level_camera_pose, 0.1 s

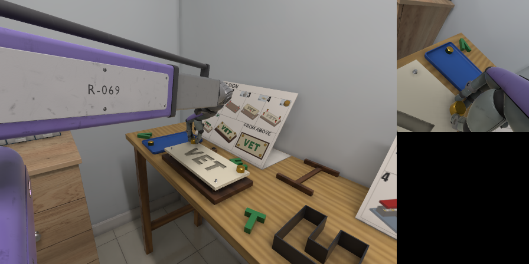R -11 323 762, 0 100 -1, -67 1 74, 18, tips 15 30 122, 24 64 123, 6 63 123, -8 28 67, -17 31 58. Base. Camera 391, 1 36 93, 100 -2 0
R497581440500600499433501574018t500500500i500500500m500500500r500500500l500500500 B500500500

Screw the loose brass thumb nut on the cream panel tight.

R497581440500600499481501598003t503518494i498492498m500490496r500500498
